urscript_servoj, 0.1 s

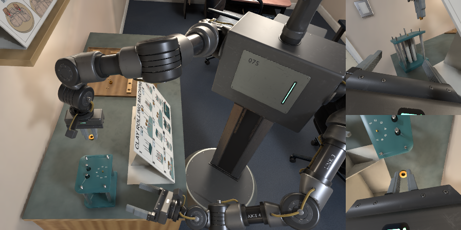R joints 111 -9 116 90 67 21 -29, 551 -423 216, 0 0 -100, 63 -78 0, 18. L joints 57 4 -99 62 19 17 -144, 600 -182 121, 29 -96 0, -83 -25 -50, 110. Torso joints 779. Base. Camera 808 41 920, -56 -31 -77, -56 83 7
servoj([1.9417, -0.1631, 2.0259, 1.5715, 1.1751, 0.3698, -0.5089]) # right
rq_move(213) # right
servoj([1.0028, 0.0761, -1.7267, 1.0773, 0.3274, 0.3024, -2.5148]) # left
rq_move(0) # left
set_torso([0.779])
set_base([0.000, 0.000, 0.0000])

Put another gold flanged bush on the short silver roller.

servoj([1.9362, -0.1680, 2.0879, 1.4126, 1.1738, 0.4252, -0.3487]) # right
rq_move(255) # right
servoj([1.0028, 0.0757, -1.7265, 1.0762, 0.3272, 0.3031, -2.5145]) # left
set_base([0.000, 0.000, -0.0002])
